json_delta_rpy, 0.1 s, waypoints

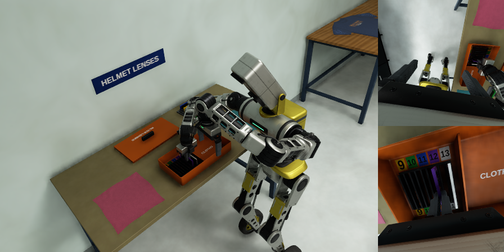R 357 -294 62, 2 -10 -99, -99 -16 0, 5. L 403 22 400, 0 0 -100, 0 -100 0, 110. Base. Camera 894 805 1215, -37 -71 -61, -84 53 -11

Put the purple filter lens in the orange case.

{"right": {"position": {"x": -0.4, "y": 3.9, "z": -5.1}, "rotation": {"roll": -0.3, "pitch": 0.1, "yaw": -0.2}, "grip": 0.00}, "left": {"position": {"x": -0.1, "y": 0.0, "z": 0.0}}, "base": {"forward": 0.6, "left": 0.0, "turn_left": 0.0}}
